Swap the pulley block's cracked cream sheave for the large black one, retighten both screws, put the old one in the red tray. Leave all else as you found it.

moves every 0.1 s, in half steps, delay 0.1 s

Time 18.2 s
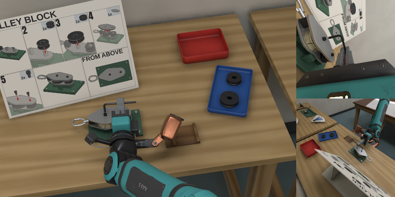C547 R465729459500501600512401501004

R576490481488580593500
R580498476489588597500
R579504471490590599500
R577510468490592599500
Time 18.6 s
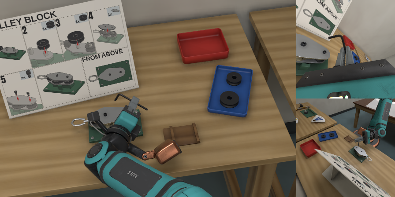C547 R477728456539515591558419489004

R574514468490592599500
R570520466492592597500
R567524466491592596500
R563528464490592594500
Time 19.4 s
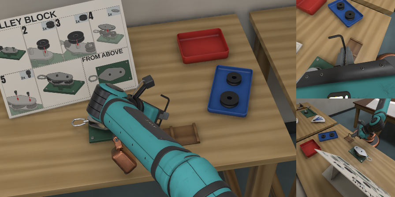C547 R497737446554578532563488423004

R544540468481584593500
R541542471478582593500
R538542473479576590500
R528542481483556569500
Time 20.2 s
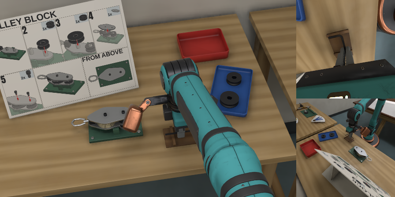C547 R505751441500600500511500401004

R503526498
R502518499
R502512499
hold
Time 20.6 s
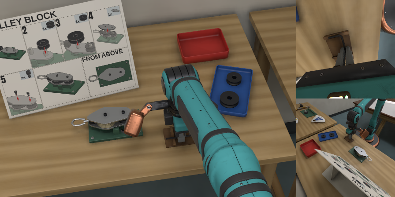C547 R505755441500600500511500401004

hold
hold
R500498497500500500516
hold
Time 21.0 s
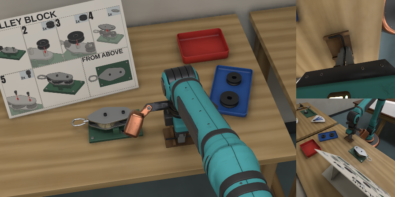C547 R505755441500600500511500401017

hold
hold
R502486499500522500500
R502464499500564500500
R502442499500608500500
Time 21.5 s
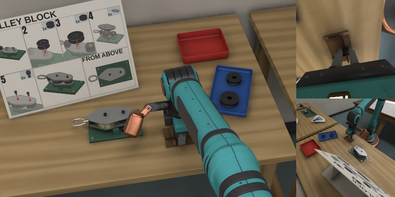C547 R505755441500600500506500400020

R502428496500638500500
R491428502501648502500
R469440509501648502500
R445456520500644500495
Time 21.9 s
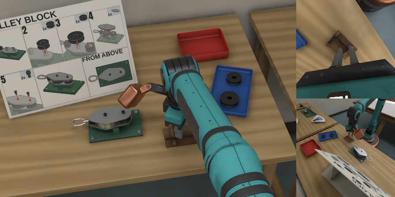C547 R505745441500600500440500420020

R424470526500642500500
R413478532500638500500
R407482534502636499500
R404484536502636499500
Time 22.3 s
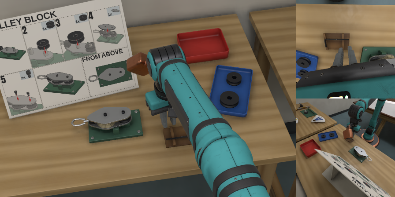C547 R493740445500600500401500483015

R401484536502636499500
R403484535500636500500
R403484535501636502500
R401484536501638502500
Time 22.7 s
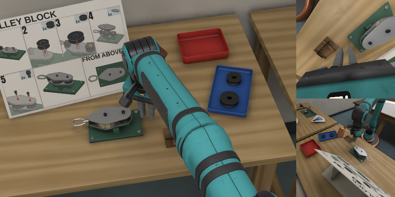C547 R478738452500600500415500553015

R407486534500640500500
R432496523500644500500
R463506511500650500500
R487514503500654500500
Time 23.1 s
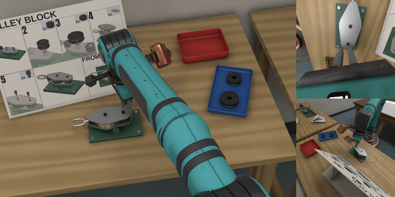C547 R465737457500600500475500597015

R497516500500656500500
R500518500498656501500
R502518499498644501500
R502512499500604500500
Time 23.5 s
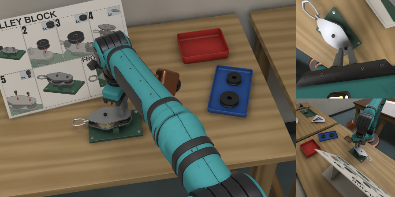C547 R464740457500600500555500583015

R503506498500558500500
R500500497
hold
hold
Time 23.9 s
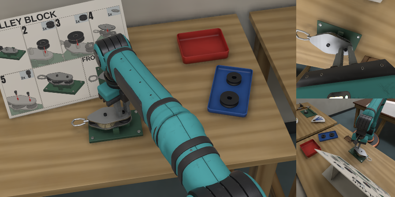C547 R464741457500600500581500559015

hold
hold
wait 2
R503496498500456500485
R503496498500410500500
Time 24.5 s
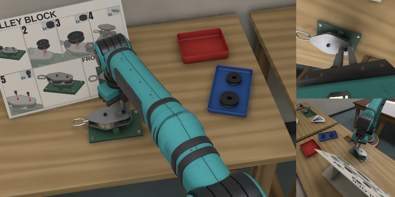C547 R464741457500600500579500562010

R503496498501372502500
R502496496501356502500
R502496496500350500500
R502496496502348499500
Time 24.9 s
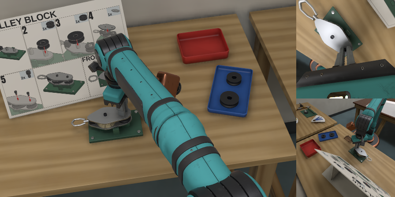C547 R464741457499600500519500598008

R502496496502348499500
R502496496502350499500
R502496496500350500500
R502496496500350500500
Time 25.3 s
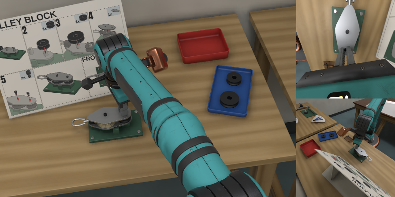C547 R464741457500600500441500581008

R502496496501348502500
R502496496501348502500
R502496496501348502500
R502496496500350500500
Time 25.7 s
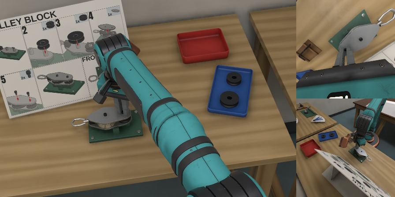C547 R464741457500600500401500512008

R502496496500350500500
R502496496500350500500
R502496496500348500500
R502496496500348500500
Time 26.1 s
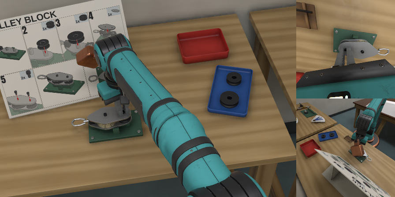C547 R464741457500600501423501437008

R502496496499348498500
R502496496499350498500
R502496496499350498500
R502496496497350500500
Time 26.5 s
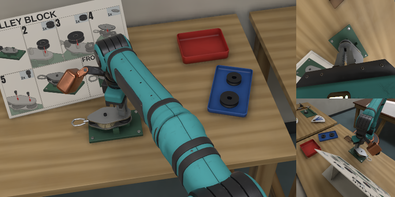C547 R464741457500600501493501400008

R502496496499348498500
R502496496499348498500
R503496498499348498500
R503496498499348498500
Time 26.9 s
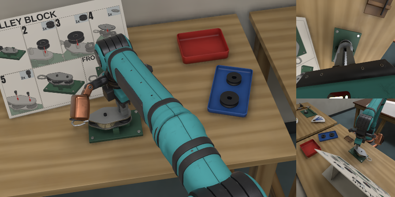C547 R464741457499600501568501427008

R503496498499350498500
R502496496500350497500
R502496496500370497500
R502496496500412497500
